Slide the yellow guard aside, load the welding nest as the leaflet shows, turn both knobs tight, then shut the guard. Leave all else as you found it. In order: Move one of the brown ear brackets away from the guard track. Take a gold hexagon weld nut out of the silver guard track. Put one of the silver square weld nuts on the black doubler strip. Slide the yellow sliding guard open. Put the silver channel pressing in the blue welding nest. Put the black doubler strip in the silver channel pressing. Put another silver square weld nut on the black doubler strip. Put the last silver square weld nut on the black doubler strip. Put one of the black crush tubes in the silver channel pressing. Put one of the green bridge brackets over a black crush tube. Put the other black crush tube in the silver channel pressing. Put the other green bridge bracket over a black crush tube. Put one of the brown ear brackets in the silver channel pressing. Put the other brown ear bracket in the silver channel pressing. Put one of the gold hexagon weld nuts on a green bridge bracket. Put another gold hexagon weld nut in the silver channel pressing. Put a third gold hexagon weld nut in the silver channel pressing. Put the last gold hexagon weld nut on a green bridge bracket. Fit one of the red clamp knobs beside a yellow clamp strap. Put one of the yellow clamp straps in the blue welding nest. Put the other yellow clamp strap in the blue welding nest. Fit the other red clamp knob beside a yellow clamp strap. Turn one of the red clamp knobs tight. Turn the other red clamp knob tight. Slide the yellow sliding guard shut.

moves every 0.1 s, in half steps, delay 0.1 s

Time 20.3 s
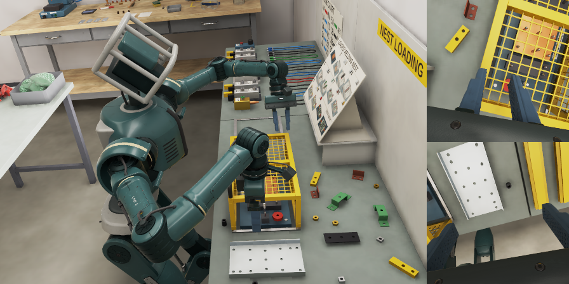C532 R509686450500600500488500401110e453657406 L542701578501592461400501499031e490665649

L443502579510494502500e431492549
L445502579510494502500
L447500577510494500500
L449512571510494500500
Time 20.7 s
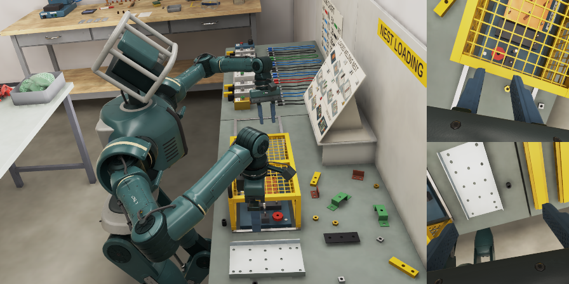C532 R509686450500600500488500401110e453657406 L530701594502595468400500494034e476664660

L453526563508494502500
L461550551506498502500
L471570543
L475584534
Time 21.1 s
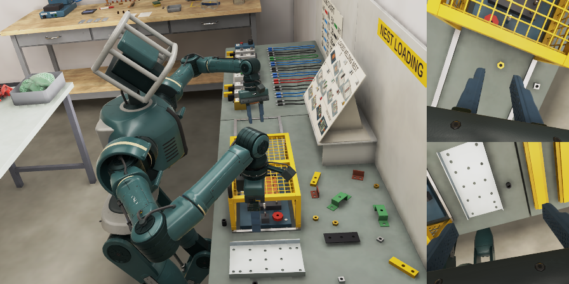C532 R509686450500600500488500401110e453657406 L521708606503596472400500492034e461664666

L478588526
L484588512
L490584498
L494570488
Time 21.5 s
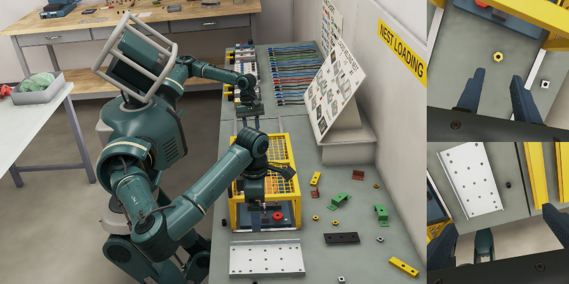C532 R509686450500600500488500401110e453657406 L517727611502596472400500492034e454666668

L496550486
L498526492
hold
L500500500
